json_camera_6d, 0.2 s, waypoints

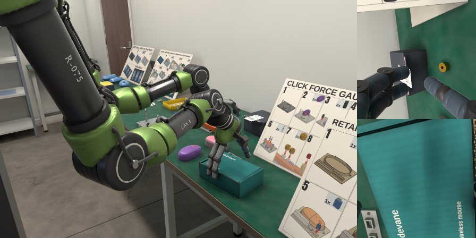R 163 140 891, 13 91 40, -83 33 -46, 126, tips 0 -77 145, 12 75 146, -12 76 145. L 209 -9 1093, 83 37 42, -49 84 22, 18, tips 0 18 145, 12 -17 147, -12 -17 147. Base. Camera 505, -5 -94 -35
{"right": {"position": [0.163, 0.140, 0.891], "rotation": [0.547, 0.269, -0.792, -0.826, 0.326, -0.460], "gripper": 0.126, "thumb": [0.000, -0.077, 0.145], "index": [0.012, 0.075, 0.146], "middle": [-0.012, 0.076, 0.145]}, "left": {"position": [0.209, -0.009, 1.093], "rotation": [0.278, 0.388, -0.879, -0.489, 0.845, 0.218], "gripper": 0.018, "thumb": [0.000, 0.018, 0.145], "index": [0.012, -0.017, 0.147], "middle": [-0.012, -0.017, 0.147]}, "base": [0.000, 0.000, 0.000]}

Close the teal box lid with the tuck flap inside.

{"right": {"position": [0.161, 0.118, 0.875], "rotation": [0.543, 0.271, -0.795, -0.829, 0.324, -0.456], "gripper": 0.126, "thumb": [0.000, -0.077, 0.145], "index": [0.012, 0.075, 0.145], "middle": [-0.012, 0.075, 0.146]}, "left": {"position": [0.239, -0.024, 1.135], "rotation": [0.443, 0.309, -0.842, -0.419, 0.901, 0.110], "gripper": 0.019, "thumb": [0.000, 0.019, 0.146], "index": [0.012, -0.017, 0.147], "middle": [-0.012, -0.017, 0.147]}, "base": [0.000, 0.000, 0.000]}
